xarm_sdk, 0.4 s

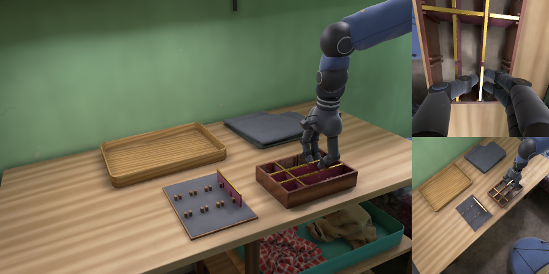R 727 -57 50, 8 2 -100, 98 16 8, 10, tips 0 -16 176, 15 16 178, -15 16 178. Camera -89 454 579, 89 -19 -43, -23 -97 -6
arm.set_servo_cartesian([726.8, -56.7, 50.4, 175.2, -0.4, 99.3])
arm.set_gripper_position(54)
arm.move_thumb(0.0, -15.9, 175.9)
arm.move_index(15.2, 16.4, 177.8)
arm.move_middle(-15.2, 16.3, 177.8)

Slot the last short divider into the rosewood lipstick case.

arm.set_servo_cartesian([727.1, -55.5, 83.0, 175.1, -0.1, 99.8])
arm.set_gripper_position(72)
arm.move_thumb(0.0, -18.3, 175.9)
arm.move_index(15.2, 17.2, 178.0)
arm.move_middle(-15.2, 17.1, 178.1)
